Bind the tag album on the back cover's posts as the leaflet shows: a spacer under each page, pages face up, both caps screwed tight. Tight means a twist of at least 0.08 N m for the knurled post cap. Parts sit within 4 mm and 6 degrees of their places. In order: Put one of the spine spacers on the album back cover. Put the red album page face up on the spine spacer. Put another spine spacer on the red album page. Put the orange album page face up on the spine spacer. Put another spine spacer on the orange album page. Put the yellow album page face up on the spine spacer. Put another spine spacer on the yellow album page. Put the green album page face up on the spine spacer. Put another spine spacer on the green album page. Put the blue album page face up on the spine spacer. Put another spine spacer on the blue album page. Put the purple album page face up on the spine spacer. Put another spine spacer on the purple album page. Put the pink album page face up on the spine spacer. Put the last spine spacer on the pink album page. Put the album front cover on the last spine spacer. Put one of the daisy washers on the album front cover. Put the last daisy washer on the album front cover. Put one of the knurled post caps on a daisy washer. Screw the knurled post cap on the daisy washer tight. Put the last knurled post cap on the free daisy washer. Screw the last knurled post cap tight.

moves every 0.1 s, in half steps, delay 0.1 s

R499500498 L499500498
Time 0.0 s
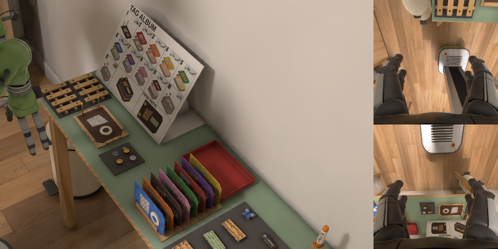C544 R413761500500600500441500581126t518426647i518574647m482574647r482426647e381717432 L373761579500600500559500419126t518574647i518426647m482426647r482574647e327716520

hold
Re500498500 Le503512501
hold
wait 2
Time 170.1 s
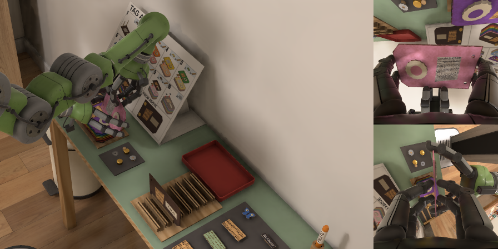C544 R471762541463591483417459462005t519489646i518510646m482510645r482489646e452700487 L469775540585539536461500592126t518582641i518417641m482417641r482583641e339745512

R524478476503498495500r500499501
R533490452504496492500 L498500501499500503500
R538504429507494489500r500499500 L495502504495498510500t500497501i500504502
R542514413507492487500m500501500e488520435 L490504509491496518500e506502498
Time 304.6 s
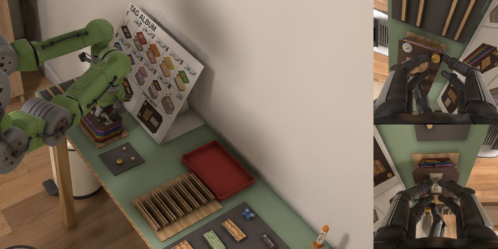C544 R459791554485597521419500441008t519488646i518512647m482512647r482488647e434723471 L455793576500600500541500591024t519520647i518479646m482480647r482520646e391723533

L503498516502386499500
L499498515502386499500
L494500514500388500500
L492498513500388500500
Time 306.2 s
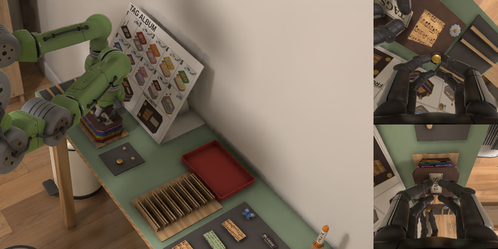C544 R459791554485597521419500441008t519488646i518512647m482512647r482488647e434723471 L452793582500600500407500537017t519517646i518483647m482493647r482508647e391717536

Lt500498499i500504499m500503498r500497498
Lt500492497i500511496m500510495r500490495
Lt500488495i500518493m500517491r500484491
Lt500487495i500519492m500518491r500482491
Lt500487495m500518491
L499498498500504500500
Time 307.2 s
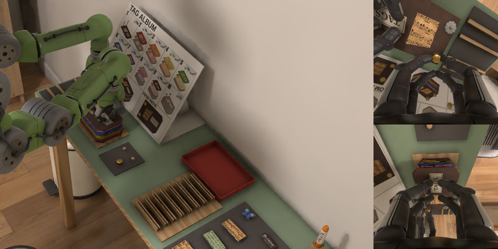C544 R459791554485597521419500441008t519488646i518512647m482512647r482488647e434723471 L454793581500600500428500570012t519515646i518486646m482495646r482506645e392718536

L508500487500590500500
L508498485500590500500
L503498484500590500500
L503498484500590500500
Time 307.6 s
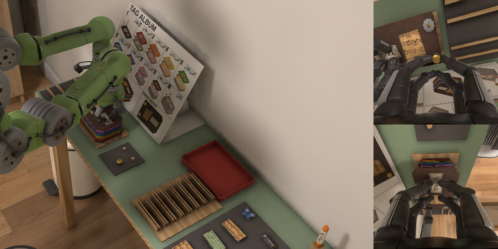C544 R459791554485597521419500441008t519488646i518512646m482512647r482488647e434723471 L455793578500600500480500598012t519515646i518486646m482495646r482506645e392720535

L499500484500590500500
L497500484500590500500
L491500486500590500500
L492500488500588500500
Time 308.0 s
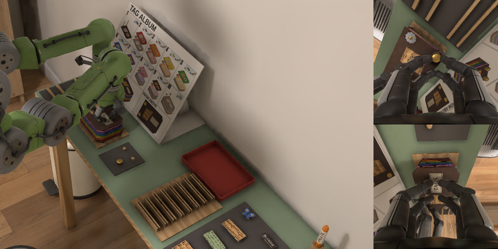C544 R459791554485596521419500441008t519488646i518512647m482512647r482488647e434723471 L455792575500600500554500584012t519514646i518486646m482495646r482506645e390723533

L491500490500572500500
L490500495500554500500
L492500501500530500500
hold
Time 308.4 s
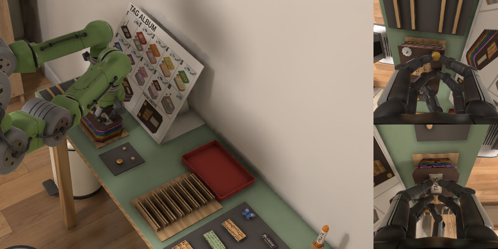C544 R459791554485596521419500441008t519488646i518512647m482512647r482488647e434723471 L454793573501600500579500561011t519513646i518487646m482495646r482506645e389725531

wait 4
Ri500505503
L498500501500500500500
hold
hold
Ri500505502
L500500500500500500500
hold
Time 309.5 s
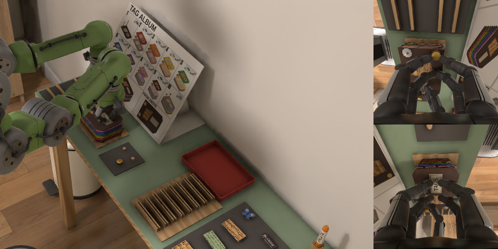C544 R459791554485597521419500441008t519488646i518512647m482512647r482488647e434723471 L454793573501600499579500561010t519513645i518487646m482495646r482506645e389725531

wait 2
Lt500490496i501516493m500516492r500484492
Lt500495498i500508497m500508496r500492496
Lt500501500i500500501m500500501r500500501
Ri500506502 Li500499500m500499500r500501500
Lt500502500i500499500m500499500r500501500
L498500501t500502500i500498499m500498499r500502499
Lt500503499i500497499m500497499r500503499
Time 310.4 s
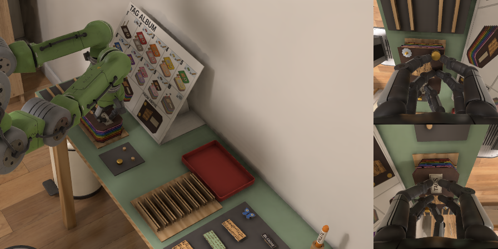C544 R459791554485597521419500441008t519488646i518512647m482512647r482488647e434723471 L454793573500600499579500561014t519515646i518485646m482493646r482508646e389725531

Lt500506500i500494500m500489500r500511500
Ri500505502 L499498498t500505501m500489501
Lt500502501i500497501m500490501r500509501
Li500500501
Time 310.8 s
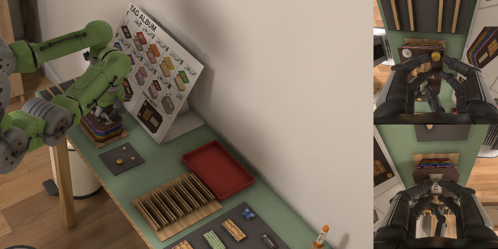C544 R459791554485597521419500441008t519488646i518512646m482512647r482488647e434723471 L454793573501600499579500561025t519521646i518479646m482482646r482518646e389725531

hold
Li500501500
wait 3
L497498503
L495498506503500501500t500498500i500503500m500503500r500498500
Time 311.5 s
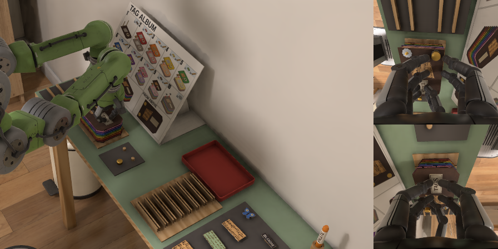C544 R459791554485597521419500441008t519488646i518512646m482512647r482488647e434723471 L454793573501600499579500561024t519520646i518480647m482480647r482519646e389725531

Lt500496500i500505500m500505500r500496500
hold
Lt500496500i500505500m500505500r500496500
L500500500t500496500i500500499m500505500r500496500
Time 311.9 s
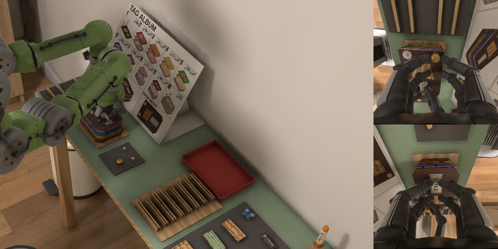C544 R459791554485597521419500441008t519488646i518512646m482512647r482488647e434723471 L453792574500600500579500561016t519516646i518484647m482485647r482516646e389725531

Lt500496500m500505500r500496500
Lt500501500i500500499m500505500r500496500
Lm500505500r500496500
Li500499500m500505500r500496500
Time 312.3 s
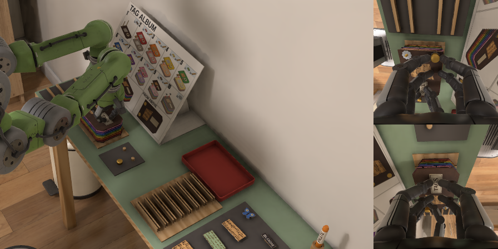C544 R459791554485597521419500441008t519488646i518512646m482512647r482488647e434723471 L453793574500600500579500561017t519515646i518482646m482490647r482511646e389725532

Lm500505500r500496500
Ri500504503 Lm500504500r500495500
L497498497500508500500r500495500
L497498497500520500500t500495498i500507498m500507496r500494497
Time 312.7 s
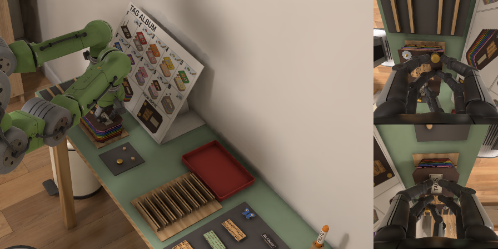C544 R459791554485597521419500441008t519488646i518512647m482512647r482488647e434723471 L453793574500600500581500559018t519516646i518481646m482494647r482508647e389725531

L494500495500532500500t500485494i500521492m500521488r500480489
Ri500505502 L494500495500540500500t500496501i500500501m500502500r500497500
L492500496500542500500t500495498i500509497m500511495r500489495
L492500496500540500500t500486493i500523489m500524486r500476486
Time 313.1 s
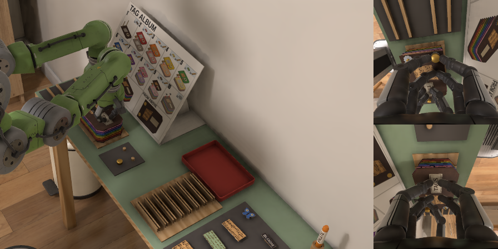C544 R459791554485597521419500441008t519488646i518512647m482512647r482488647e434723471 L452792574500600501592500538014t519513647i518483647m482494647r482507647e388726531

L492500496500534500500t500477486i500535479m500536474r500465475
L495500497500526500500i500533481m500535475r500466476
L497498499500514500500r500466477
Li500533482m500535476
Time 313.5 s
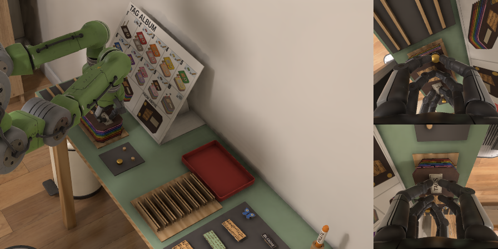C544 R459791554485597521419500441008t519488646i518512647m482512647r482488647e434723471 L451793573500600500599500516011t519512645i518485645m482496646r482505646e387727530

Lt499478488
Ri500505502
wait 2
Lt500488495i500518493m500519490r500481491
Lt501500500i500501500m500501500r500499500
Lt500501500i500499500m500499500r500501500
Lt500501500i500499500m500499500r500501500
Lt499501499i500499499m500499499r500501499
Lt500502499i500498499m500498499r500502499
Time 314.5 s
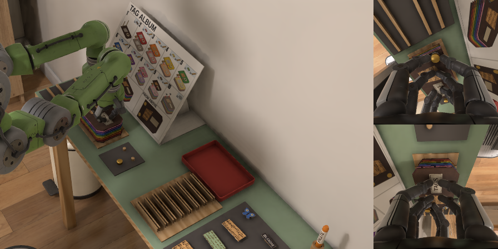C544 R459791554485597521419500441008t519488646i518512647m482512647r482488647e434723471 L451793573500600500599500516017t519516645i518482646m482493646r482508646e387727530

Lt500507500i500494500m500491500r500509500
Lt500507501i500494501m500488500r500511500
Lt500504501i500496501m500489500
Lt500500501i500500501r500506500
Li500502500m500497500
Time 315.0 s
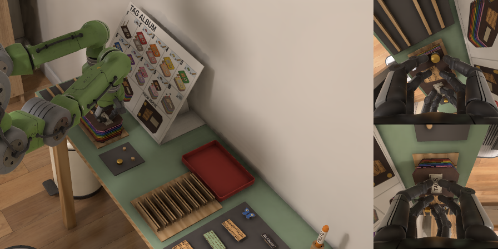C544 R459791554485597521419500441008t519488646i518512647m482512647r482488647e434723471 L451792573500600500599500516028t519522646i518477646m482482646r482518646e387727530

Li500503500
hold
hold
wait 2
L502500499500490500500
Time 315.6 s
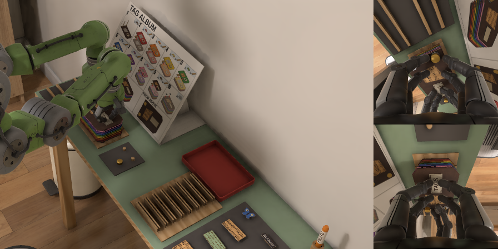C544 R459791554485597521419500441008t519488646i518512647m482512647r482488647e434723471 L451793573500600500599500517024t519520647i518480646m482481646r482520646e387727530

L502500499500480500500
L502498499500484500500
hold
hold
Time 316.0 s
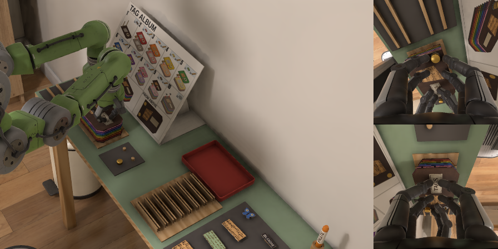C544 R459791554485597521419500441008t519488646i518512647m482512647r482488647e434723471 L452793573500600500597500526024t519520647i518480646m482481646r482520646e387726531

L499500498
L499500498500498500500
L502500499500488500500
L502498499500478500500
L504498499500474500500
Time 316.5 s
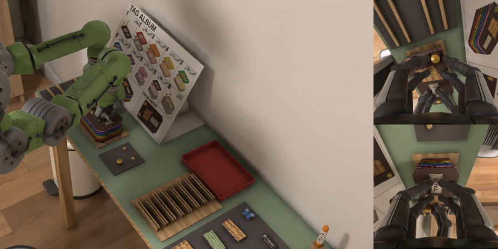C544 R459791554485597521419500441008t519488646i518512647m482512647r482488647e434723471 L452793573500600500593500537024t519520647i518480646m482481646r482520646e388726531

L504498501500472500500
L504498501500472500500
L503500501500474500500
L503500501500474500500
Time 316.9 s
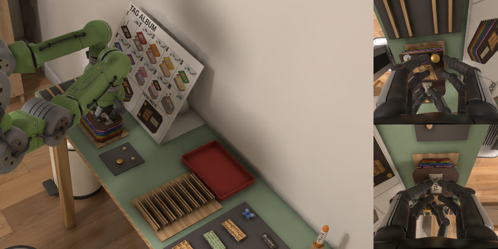C544 R459791554485597521419500441008t519488646i518512647m482512647r482488647e434723471 L453793574500600500585500553024t519520647i518480646m482481646r482520646e389725531

L503498501500472500500
L503498501500472500500
L503498501500476500500
L500500500500486500500
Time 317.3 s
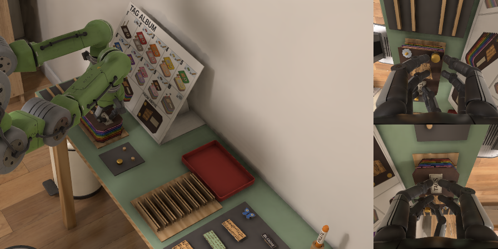C544 R459791554485597521419500441008t519488646i518512647m482512647r482488647e434723471 L454793574500600500572500569024t519520647i518480646m482481646r482520646e390724532

hold
hold
L499498498502500499500
hold
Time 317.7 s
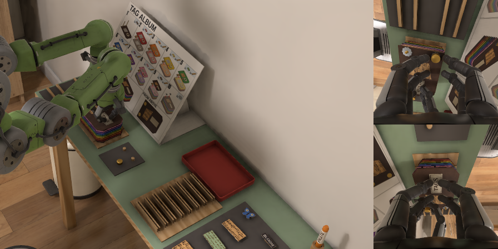C544 R459791554485597521419500441008t519488646i518512647m482512647r482488647e434723471 L454793574500600500571500571024t519520647i518480646m482481646r482520646e389724532

Ri500506502 L499498498500500500500
L499498498500502500500
L499500498500512500500
L497500497500520500500
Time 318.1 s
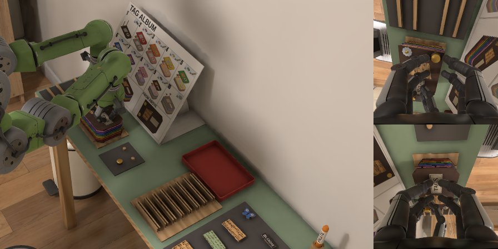C544 R459791554485597521419500441008t519488646i518512646m482512647r482488647e434723471 L454793574500600500574500568024t519520647i518480646m482481646r482520646e389724532

Ri500505503 L497498497500514500500
hold
hold
Lt499497500i500502500m500502500r500498500
Lt499495500i500504500m500504500r500496500
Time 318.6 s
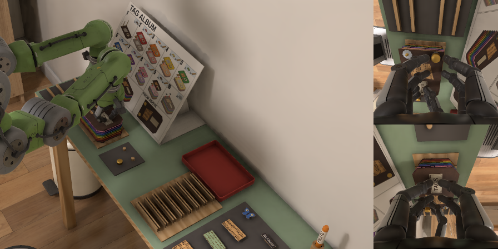C544 R459791554485597521419500441008t519488646i518512647m482512647r482488647e434723471 L453793574500600500578500563024t519520647i518480646m482481646r482520646e389725532

Li500504500
Lt500495500i500504500m500504500r500496500
Lt500495500i500505500m500504500r500496500
Lt501500500i500500501m500504500r500496500
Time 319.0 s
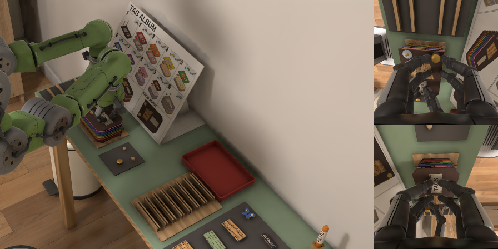C544 R459791554485597521419500441008t519488646i518512647m482512647r482488647e434723471 L453793574500600500578500563015t518515647i518484647m482486646r482514646e389725532

Li500500499m500504500r500496500
Lt500501499i500500499m500504500r500496500
Lm500504500r500496500
Lm500504500r500496500
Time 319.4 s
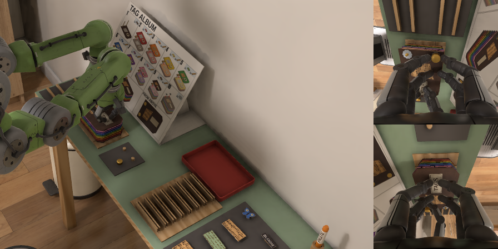C544 R459791554485597521419500441008t519488646i518512647m482512647r482488647e434723471 L453793574500600500578500563017t518516647i518483646m482490646r482511646e389725532

Lm500505500r500496500
Lm500505500r500495500
Lm500501500r500499500
Lt500490496i500515494m500513493r500487493
Lt500480491i500528487m500526484r500474484
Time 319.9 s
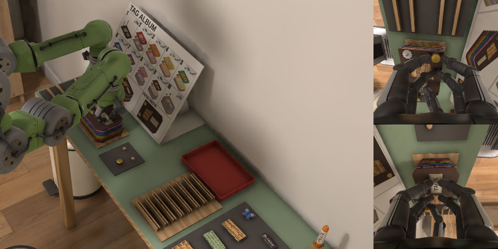C544 R459791554485597521419500441008t519488646i518512647m482512647r482488647e434723471 L453793574500600500578500563016t518516646i518483646m482493647r482507647e389725532

L499498498500502500500t500475487i500535480m500534477r500466477
L499498498500512500500r500468478
L497498497500522500500m500532478
L497498497500528500500
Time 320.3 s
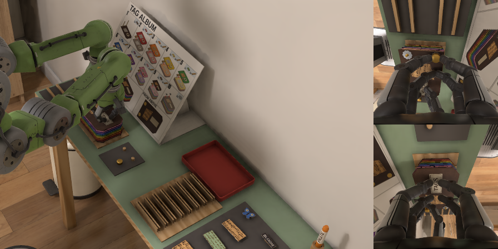C544 R459791554485597521419500441008t519488646i518512647m482512647r482488647e434723471 L453793574500600500581500558011t518513645i518486645m482496645r482505645e389725531

R499498498 L499498498500498500500
hold
hold
Ri500503500
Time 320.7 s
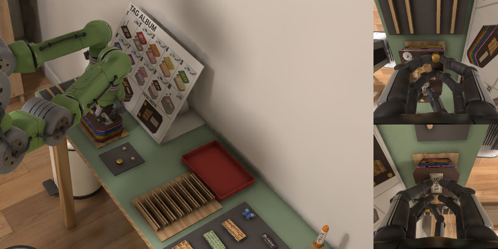C544 R459791554485597521419500441010t519488646i518514648m482512647r482488647e434723471 L453793574500600500582500557011t518513645i518486645m482496645r482505645e389725531

hold
Ri500502500 Lt500480490i500529484m500528482r500472482
Ri500501500 Lt500491497i500513495m500512494r500487494
Lt500501500i500500501m500500501r500500501
Lt500501500i500499500m500499500r500501500
Ri500500501 Lt500502499i500499499m500499499r500502499
L499500498t500502499i500499499m500499499r500502499
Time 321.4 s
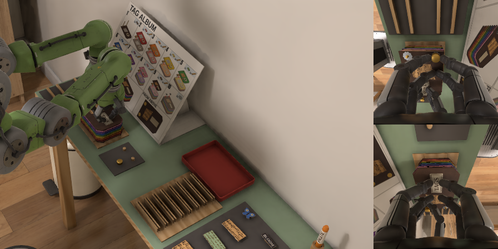C544 R459791554485597521419500441010t519488646i518514647m482512647r482488647e434723471 L453793574500600500582500557016t518516646i518484646m482493646r482507646e389725531

Lt500504500i500496500m500496500r500504500
Ri500499500 Lt500505501i500494501m500489501r500510501
Lm500488501r500510501
Lt500501501i500498501r500508501
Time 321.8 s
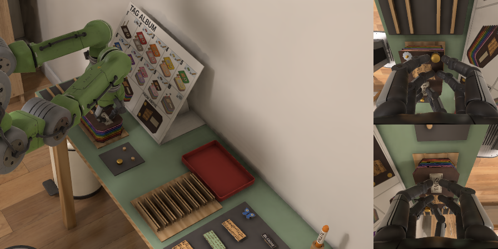C544 R459791554485597521419500441009t519488646i518513647m482512647r482488647e434723471 L453793574500600500582500557026t518520646i518479646m482485646r482515646e389725531

Ri500499499 Li500501500
Li500502500r500502500
hold
R499500498 Lr500501500
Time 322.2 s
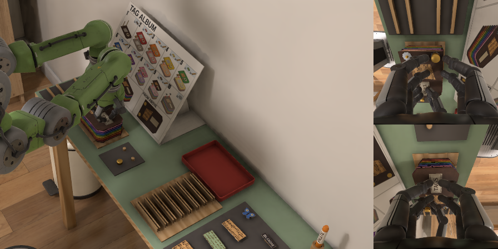C544 R459791554485597521419500441008t519488646i518512646m482512647r482488647e434723471 L453793574500600500582500557024t518520647i518480647m482480647r482519647e389725531

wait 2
R502488493e502488499 Le503490501
R508478485 L499496498
R516468472 L499486498
R523466455 L500476494502498499500t500501500i500499500m500498500r500502500
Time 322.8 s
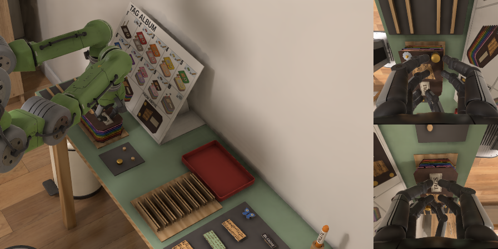C544 R460788552485596521419500441008t519488646i518512646m482512647r482488647e434722469 L453792574500600500582500557024t518520647i518480647m482480647r482520647e389723531

R530470442497500497500 L508468479502496499500
R533480433492500494500 L514472458500494500500
R538484423490500495500 L524482436500490500500t500501500i500499500
R544482415490500495500 L531494419501486502500
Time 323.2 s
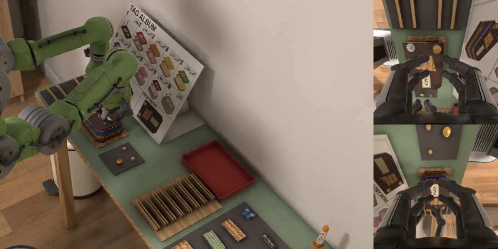C544 R467783539487597519419501441008t519488646i518512646m482512647r482488647e434722461 L456787568500600500580499560026t518521647i518479647m482479647r482521647e388722528

R547482410490500495500 L538498408500484500500
R546482408490498495500 L539500404498484501500
R546482408490498495500 L538500402498484501500
R547482410489500493500 L536500403499484498500
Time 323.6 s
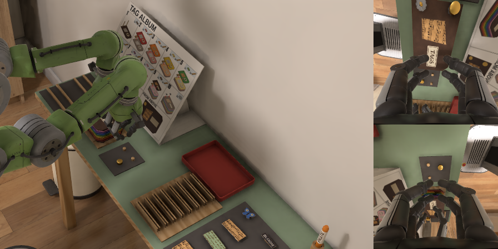C544 R478779519491599513419500441008t519488646i518512646m482512647r482488647e433722452 L464786548499600501572500569027t518522647i518479647m482479647r482521647e392720522

R545482410489500493500 L537498404499484498500
R545482410490500495500 L537500406498484501500
R545482410490500495500e500482475 L532504416498484501500e522494489
R546482412492500494500e501482477 L528510430499486498500e525498480
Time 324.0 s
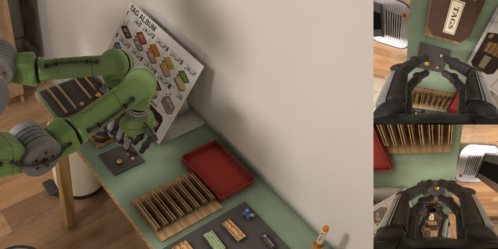C544 R490775497496600506419500441008t519488646i518512646m482512647r482488647e433719445 L474787525499600501562500579027t518522647i518479647m482479647r482521647e397719517

R540484422492500494500e503488482 L520524450499490498500
R531488433492500494500e505492488 L509540470
R523490453492500496500e504490492 L503548489497496499500
R514492470 L499550496499496498500
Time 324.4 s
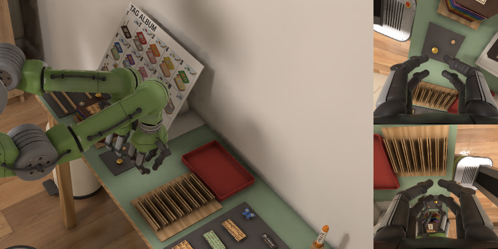C544 R498772483500600501419501441008t519488646i518512646m482512647r482488647e433717442 L477795517499600500557500582027t518522647i518479647m482479647r482521647e401720515

R506496486 L498542501
L496530501499498498500
L498514501
L498504501
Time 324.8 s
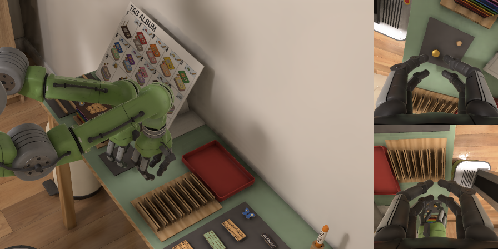C544 R499772481500600501419500441008t519488646i518512646m482512647r482488647e433717441 L477802518500600500556500583027t518522647i518479647m482479647r482521647e402722515

hold
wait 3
R496498501 L496498501
hold
R496498501
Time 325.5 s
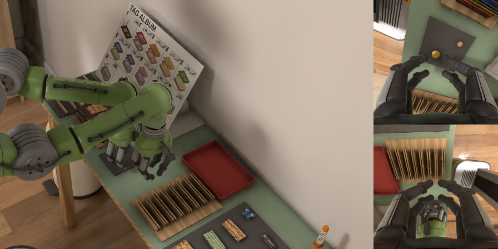C544 R499772481500600500419500441008t519488646i518512646m482512647r482488647e433716441 L477802518500600500556500583027t518522647i518479647m482479647r482521647e401723515

hold
hold
L497508499
L497516499
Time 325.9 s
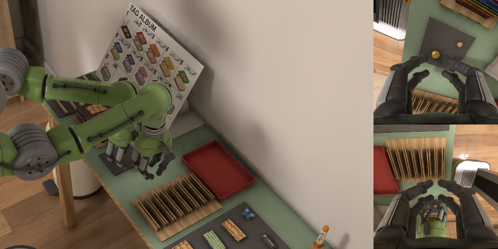C544 R499772481500600500419500441008t519488646i518512646m482512647r482488647e433716441 L477804518500600500556500583027t518522647i518479647m482479647r482521647e402723515

L497518499
L497518499
L498516501500500500500
L498512501
